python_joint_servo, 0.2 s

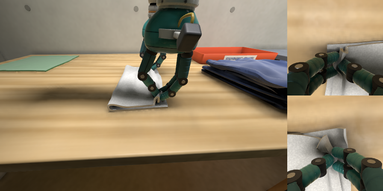R joints 106 35 -74 69 -93 83 -34, 602 -34 31, 5 5 -100, 0 -100 -5, 0, tips 0 -10 145, 12 3 147, -12 2 147. L joints 110 30 -80 105 85 -88 8, 400 -41 29, 4 5 -100, 0 100 5, 0, tips 0 13 144, 12 -1 146, -12 -2 145. Torso joints 403. Base. Head 0 32. Camera 188 0 152, 85 0 -53, 0 -100 0
right.servo_j([1.846, 0.614, -1.300, 1.201, -1.631, 1.441, -0.585])
right.gripper.move(0.000)
right.move_thumb(0.000, -0.010, 0.145)
right.move_index(0.012, 0.003, 0.147)
right.move_middle(-0.012, 0.002, 0.147)
left.servo_j([1.912, 0.529, -1.393, 1.830, 1.485, -1.528, 0.139])
left.gripper.move(0.000)
left.move_thumb(0.000, 0.013, 0.144)
left.move_index(0.012, -0.001, 0.146)
left.move_middle(-0.012, -0.002, 0.145)
torso.move(0.403)
base.move(0.000, 0.000, 0.000)
head.move(0.001, 0.559)

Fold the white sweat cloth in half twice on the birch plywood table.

right.gripper.move(0.025)
right.move_thumb(0.000, -0.024, 0.145)
right.move_index(0.012, 0.023, 0.147)
right.move_middle(-0.012, 0.023, 0.147)
left.gripper.move(0.026)
left.move_thumb(0.000, 0.024, 0.145)
left.move_index(0.012, -0.023, 0.146)
left.move_middle(-0.012, -0.023, 0.147)
